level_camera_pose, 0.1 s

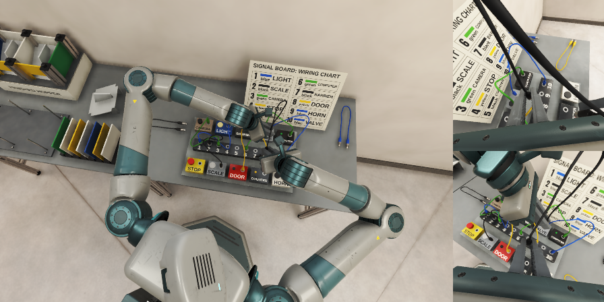R 152 896 334, -16 82 55, 97 2 25, 12. L 180 949 438, 56 82 15, 25 0 -97, 13. Base. Camera 1157, 0 94 35, 100 0 0
R538724333484582555597502525012 L545737359556582515525500403013 B500500500

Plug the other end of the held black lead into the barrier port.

R536729335485582555597500526000 L545737359556582515525500403000
